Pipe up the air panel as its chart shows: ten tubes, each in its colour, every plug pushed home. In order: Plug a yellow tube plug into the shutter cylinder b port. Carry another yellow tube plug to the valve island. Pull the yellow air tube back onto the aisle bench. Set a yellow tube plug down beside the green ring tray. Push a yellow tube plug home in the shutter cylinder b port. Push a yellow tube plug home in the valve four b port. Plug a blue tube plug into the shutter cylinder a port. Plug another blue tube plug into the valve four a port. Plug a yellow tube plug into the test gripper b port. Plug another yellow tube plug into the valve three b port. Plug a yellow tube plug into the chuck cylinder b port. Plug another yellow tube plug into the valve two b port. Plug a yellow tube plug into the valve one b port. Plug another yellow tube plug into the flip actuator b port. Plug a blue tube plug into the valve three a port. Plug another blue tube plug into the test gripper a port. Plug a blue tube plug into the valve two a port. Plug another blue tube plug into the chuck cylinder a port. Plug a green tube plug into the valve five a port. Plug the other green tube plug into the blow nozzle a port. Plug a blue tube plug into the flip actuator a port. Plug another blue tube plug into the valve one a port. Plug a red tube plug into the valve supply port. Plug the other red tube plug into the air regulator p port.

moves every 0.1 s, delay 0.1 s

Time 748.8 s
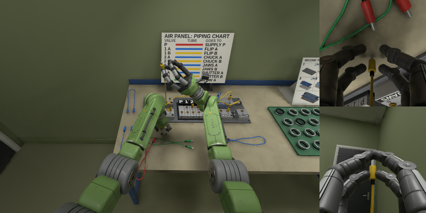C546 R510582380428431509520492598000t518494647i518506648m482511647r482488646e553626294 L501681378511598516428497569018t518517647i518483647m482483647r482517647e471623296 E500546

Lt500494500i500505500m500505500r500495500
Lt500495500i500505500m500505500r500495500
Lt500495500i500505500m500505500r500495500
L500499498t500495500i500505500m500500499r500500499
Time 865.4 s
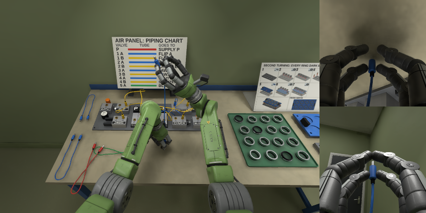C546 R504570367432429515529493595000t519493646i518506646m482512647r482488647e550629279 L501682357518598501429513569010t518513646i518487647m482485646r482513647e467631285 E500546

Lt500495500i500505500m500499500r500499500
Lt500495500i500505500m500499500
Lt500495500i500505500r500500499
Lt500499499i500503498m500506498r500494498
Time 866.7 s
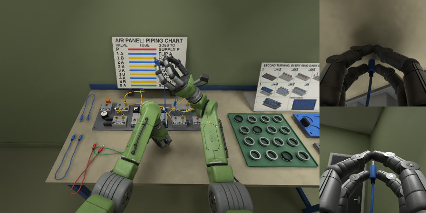C546 R504570367431429515529492595000t519493646i518506646m482512647r482488647e550629279 L501681357518598501429513569000t518506646i518494646m482486646r482510647e467631285 E500546

R500515496503506491500 L498486498
R500518495505508488500 L497484498
R501521495505509486500 L496482499
R500521496505509486500 L494481500
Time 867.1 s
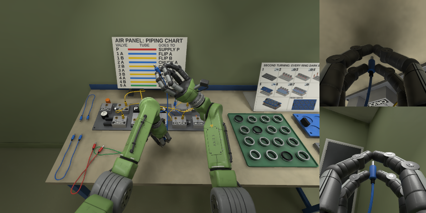C546 R504578366423438519537483591000t519493646i518506646m482512647r482488647e551630276 L501676357519598501429513569000t518506646i518494646m482486646r482510647e467630285 E500546

R500522496506509486500 L490482501501500500500
R500522496506508485500 L486484502502499500500
R500520495507508485500 L483486503502499500500
R499519495507508486500 L482488503503499501500
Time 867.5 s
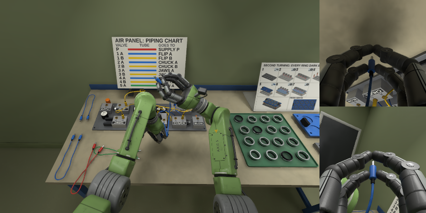C546 R504588365415454525543467584000t519493646i518506646m482512647r482488647e552632271 L496669358519598503428512569000t518506646i518494646m482486646r482510647e465627285 E500546

R499518496507507486500 L481489504503499501500e494502501
R500517497507507486500e501499493 L482491505504499501500
R500517498508507485500 L481493505504499501500
R500515497509507485500 L480493505503498501500
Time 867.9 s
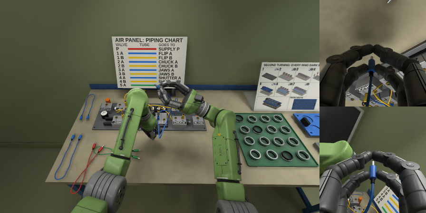C546 R504596364410468531543450575000t519493646i518506646m482512647r482488647e553633267 L488665360517598508427507568000t518506646i518494646m482486646r482510647e463628285 E500546

R500515497509507486500 L479494505503498501500
R500513497509506486500 L479492506504499500500
R500513497509505486500 L480493506504499500500
R500511498510505486500 L481493506503498501500
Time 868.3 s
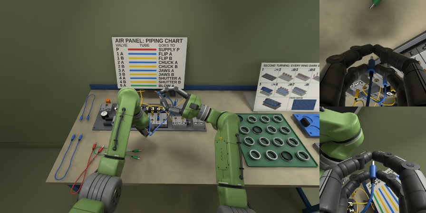C546 R503603363408483536537432564000t519493646i518506646m482512647r482488647e553633264 L480662363517598513426504567000t518506646i518494646m482486646r482510647e460628284 E500546

R500511498510505487500 L481494506502498501500
R501511498510505487500 L481494506503498501500
R501510498510504486500 L480494506
R501509498511503486500 L480494507502498501500
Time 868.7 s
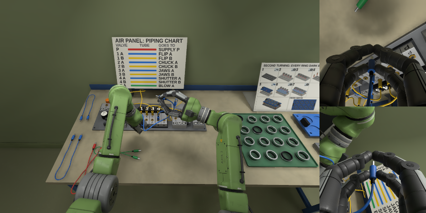C546 R504609363409495541527418550000t519493646i518506646m482512647r482488647e553634261 L472660366515597517424500565000t518506646i518494646m482486646r482510647e457628285 E500546

R501509498511503486500 L480493508
R501510498510503486500 L481492508501499500500e494499509
R501509498510503486500e499500496 L481492508501498500500
R501509498510502486500 L482492508501498501500
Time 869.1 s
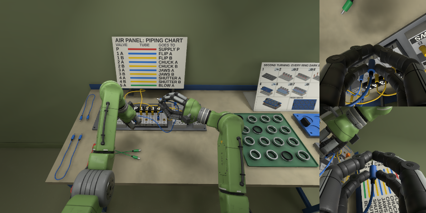C546 R504613363411508546509406534000t519493646i518506646m482512647r482488647e553634259 L463656370514597519422499563000t518506646i518494646m482486647r482510647e454626288 E500546

R501508498511502486500 L483491509
R501510497510502485500 L483492508500499501500
R501508498510502485500 L482491510500498500500
R501508498510501485500 L483492511500498500500
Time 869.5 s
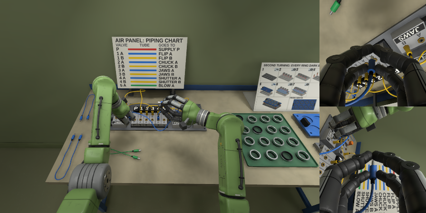C546 R505618363416519550489403520000t519493646i518506646m482512647r482488647e552635257 L455653375513597520421498561000t518506646i518494646m482486647r482510647e451623292 E500546

R501509499509501485500 L483493511500498500500
R501508499509501485500 L483492510500498501500
R500508498508500485500 L483492510500498501500
R500509498508500484500 L484492511
